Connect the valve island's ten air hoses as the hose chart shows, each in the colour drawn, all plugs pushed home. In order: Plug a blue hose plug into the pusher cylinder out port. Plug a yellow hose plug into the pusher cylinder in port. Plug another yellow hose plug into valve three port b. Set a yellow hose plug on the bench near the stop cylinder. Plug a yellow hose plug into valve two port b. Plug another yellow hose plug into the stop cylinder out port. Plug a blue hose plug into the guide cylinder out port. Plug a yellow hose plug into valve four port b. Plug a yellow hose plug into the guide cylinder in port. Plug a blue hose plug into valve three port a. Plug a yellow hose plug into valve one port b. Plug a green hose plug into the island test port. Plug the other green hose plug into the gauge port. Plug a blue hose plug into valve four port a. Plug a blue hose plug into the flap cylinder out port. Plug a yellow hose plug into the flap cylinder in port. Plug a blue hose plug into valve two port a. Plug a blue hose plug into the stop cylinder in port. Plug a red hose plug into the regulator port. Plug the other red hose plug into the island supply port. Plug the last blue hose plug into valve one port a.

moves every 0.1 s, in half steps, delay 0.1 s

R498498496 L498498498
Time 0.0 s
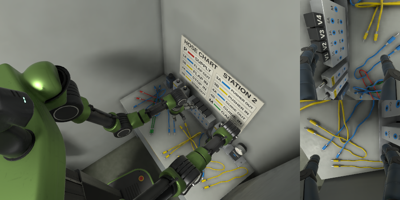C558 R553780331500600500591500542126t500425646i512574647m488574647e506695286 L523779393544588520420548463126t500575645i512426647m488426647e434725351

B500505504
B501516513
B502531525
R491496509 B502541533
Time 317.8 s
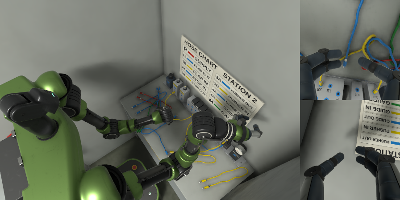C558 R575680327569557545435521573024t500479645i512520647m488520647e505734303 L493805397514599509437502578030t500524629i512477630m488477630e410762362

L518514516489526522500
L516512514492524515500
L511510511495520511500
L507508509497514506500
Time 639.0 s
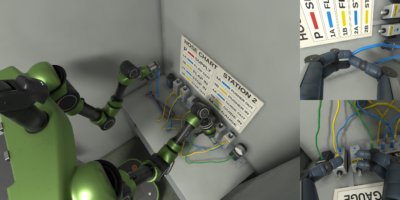C558 R553769350516598511458497591024t500479630i512520630m488520631e479739301 L486725442579534551462592499000t500506630i512495632m488495632e402750373

R509500463497494504500 L472502469517510520500
R509500463497496504500 L474504467518510518500
R509500463497496504500 L474504467518510518500
R507500463495496507500 L476504467518510518500
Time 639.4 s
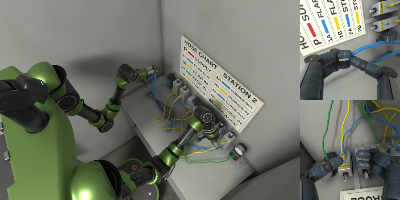C558 R555770343513599508455498589024t500479630i512520630m488520631e480740298 L481726437577539550450586510000t500506630i512495632m488495632e400751370

R507502463495496507500 L476504471516510518500
R507502463495496505500 L478504470517512520500
R509500463497494504500 L480506468517512520500
R509500463497494504500 L480508466515512520500
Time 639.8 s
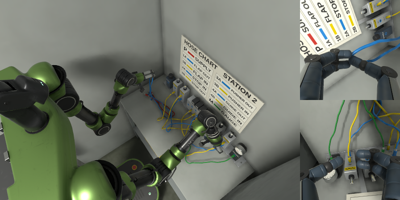C558 R557770337509599506453499588024t500479630i512520630m488520631e480740296 L477727432576542549442578523000t500506630i512495632m488495631e396752366

R507500463497496504500 L480508466515510520500
R507502463495496505500 L482508466515512520500
R507500463495496507500 L484510468515512520500
R509500463497494506500 L484510470513512521500
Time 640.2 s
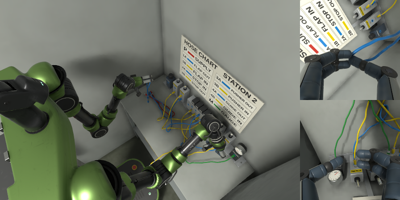C558 R558770330505600504450500587024t500479630i512520630m488520631e481741293 L474728426574547548435567534000t500506630i512495632m488495631e392752362

R509500463497496504500 L484508470513512521500
R508502465497496504500 L484508468511514521500
R506500469497496504500 L484508468511514521500
R503500477 L486510466511514521500
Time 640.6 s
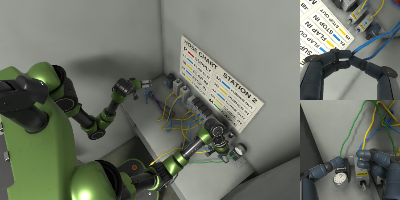C558 R560771324502600501447500585024t500479630i512520630m488520631e482741291 L471730420571553546430556545000t500506630i512495632m488495631e389752360

R502500484 L488510465511514521500
L490510469510512519500
L493508475508510515500
L494506483505508511500
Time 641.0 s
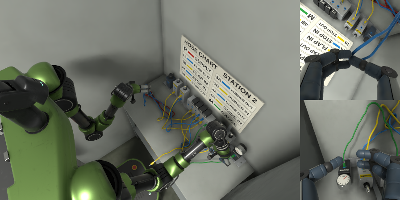C558 R561771320500600501446500584024t500479630i512520630m488520631e482742290 L469732414568559544428543554000t500506630i512495632m488495631e386752358

L497504488503506510500
L497502492
hold
hold
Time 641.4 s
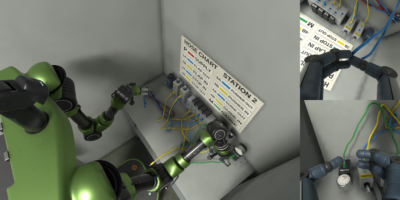C558 R561771320500600500446500584024t500479630i512520630m488520631e482742290 L468734412566562543428537558000t500506630i512495632m488495631e385752358

hold
hold
hold
L496500500
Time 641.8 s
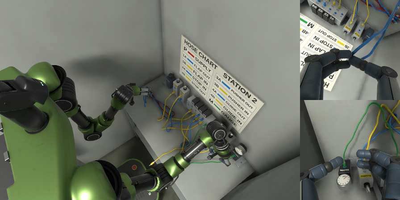C558 R561771320500600500446500584024t500479630i512520630m488520631e482742290 L468734412566562543428537558000t500506630i512495632m488495631e385752358

hold
hold
hold
L495500495502502502500
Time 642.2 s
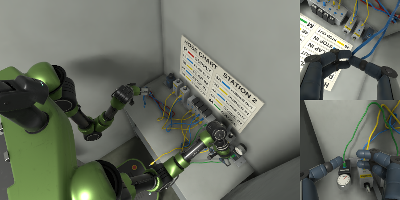C558 R561771320500600500446500584024t500479630i512520630m488520631e482742290 L468734412566562543428537558000t500506630i512495632m488495631e385752358

L493504491503504508500
L490512483504508514500
L489520477504512518500
L490526471504514520500
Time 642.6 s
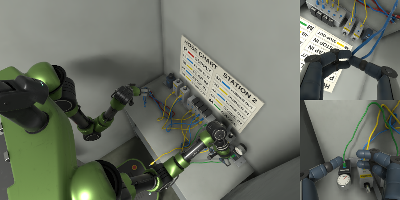C558 R561771320500600500446500584024t500479630i512520630m488520631e482742290 L467735411564564542428533560000t500506630i512495632m488495631e384752358

L490530467505514522500
L492534465503514522500
L492536465502514520500
L494536465502514518500
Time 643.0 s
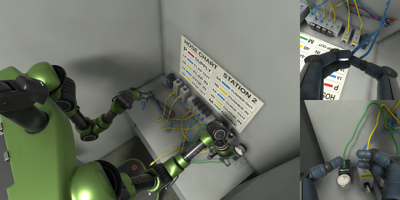C558 R561771320500600500446500584024t500479630i512520630m488520631e482742290 L466740405559571539430522567000t500506630i512495632m488495631e380752357

L493534463502512516500
L495534462502512514500
L497536462501512512500
L498536464503510512500
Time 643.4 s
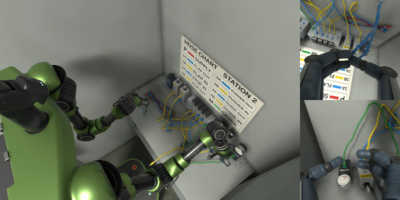C558 R561771320500600500446500584024t500479630i512520630m488520631e482742290 L465747399554576535433514573000t500506630i512495632m488495632e376752357

L498536464503510510500
L498536464501510510500
L499536464501510508500
L502536466501508508500
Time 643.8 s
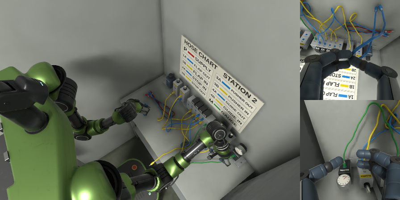C558 R561771320500600500446500584024t500479630i512520630m488520631e482742290 L465755391551580533438508578000t500506630i512495632m488495632e371751359

L506538467501506508500
L508538469499506508500
R498500500 L510540470499506508500
L511540472499506506500
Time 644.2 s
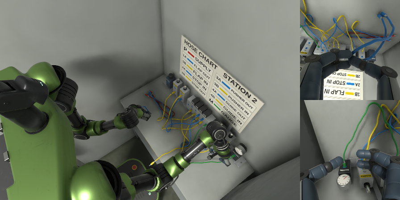C558 R561771320500600500446500584024t500479630i512520630m488520631e482742290 L466761386548582532440504580000t500506630i512495632m488495631e371751360

L511540472499504506500
L513542472499504506500
L513542474499504506500
R498498498 L515544476499504506500
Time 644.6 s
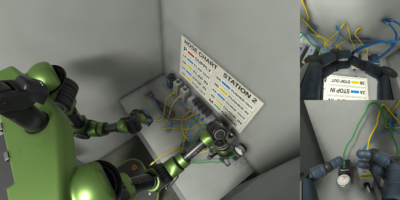C558 R561771321500600500446500584024t500479630i512520630m488520631e482742290 L468769381546584530443502582000t500506630i512495632m488495631e372751360

L515544476497504506500
L513544476497504508500
L511544476495504509500
L511542476495502509500
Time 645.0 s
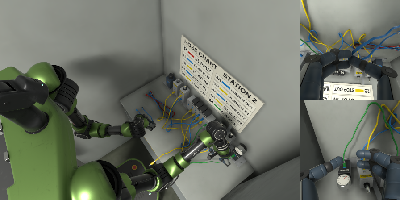C558 R561771320500600500446500584024t500479630i512520630m488520631e482742290 L471777377543586528445501583000t500506630i512495632m488495631e375752360

L513542476495502507500
L512536480497502506500
L508530483497500506500
L504522487497500504500
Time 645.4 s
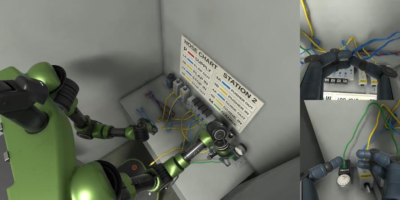C558 R561771320500600500446500584024t500479630i512520630m488520631e482742290 L474786372538589525446500584000t500506630i512495632m488495631e379752360

L503516492
L501508496
hold
L498500498
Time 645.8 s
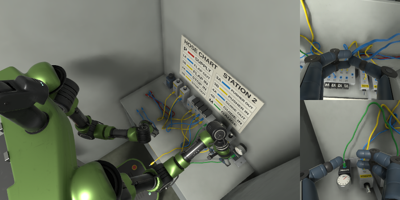C558 R561771320500600500446500584024t500479630i512520630m488520631e482742290 L474788371537590524446500584000t500506630i512495632m488495631e380752360

hold
hold
L500506496498500502500
L503514492497500504500
L508528487495500507500
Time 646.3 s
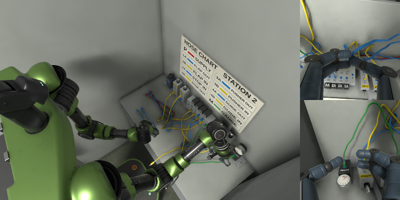C558 R561771320500600500446500584024t500479630i512520630m488520631e482742290 L474789371536590523446500584000t500506630i512495632m488495631e380752360

L514536482495500509500
L516542480493500511500
L516544480492500513500
L516544480492500513500
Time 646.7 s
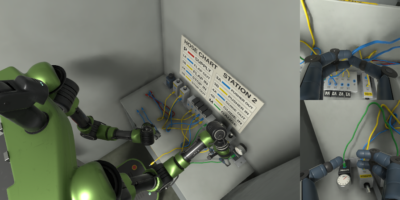C558 R561771320500600500446500584024t500479630i512520630m488520631e482742290 L477796367531593520446500584000t500506630i512495632m488495631e386752358

L516542480492500513500
L516544480490500513500
L516544482488500516500
L516544484488500518500
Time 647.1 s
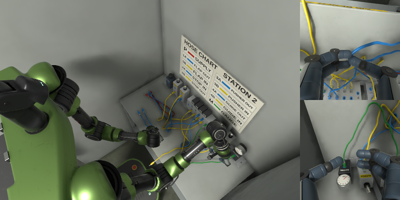C558 R561771320500600500446500584024t500479630i512520630m488520631e482742290 L480803364523596516445500584000t500506630i512495632m488495631e391752357

L514544484486500520500
L512544484485500522500
L510544487485500522500
L509542489488500518500
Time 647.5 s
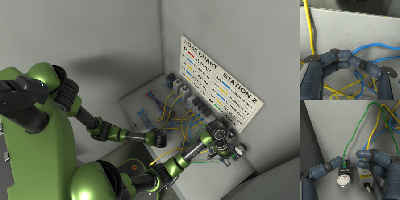C558 R561771320500600500446500584024t500479630i512520630m488520631e482742290 L482812361511599508445500584000t500506630i512495632m488495631e400751356

L505538491492500513500
L501528494493500509500
L500520496
L500510496
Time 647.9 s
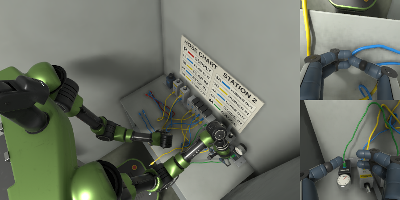C558 R561771320500600500446500584024t500479630i512520630m488520631e482742290 L484819359501600501445500584000t500506630i512495632m488495631e408750355

hold
hold
hold
Lt500492495m500506497
Lt500497497i500502497m500501498
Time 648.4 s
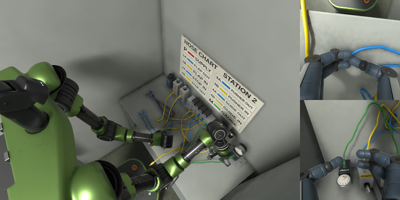C558 R561771320500600500446500584024t500479630i512520630m488520631e482742290 L484821359501600500445500584000t500506630i512495632m488495631e409749355

Lt500507499i500492498m500492499
Lt500514500i500486499m500486500
Lt500515501i500486500m500485500
Lm500490500
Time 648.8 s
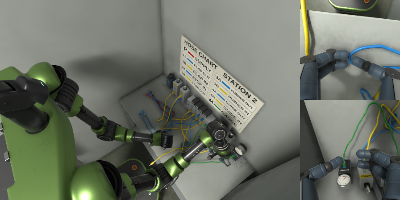C558 R561771320500600500446500584024t500479630i512520630m488520631e482742290 L484821359501600500445500584011t500515629i512486630m488486630e409749355

Lt500504500i500496500m500496500
hold
L498496500
L498484500503500496500
L496468502507500489500
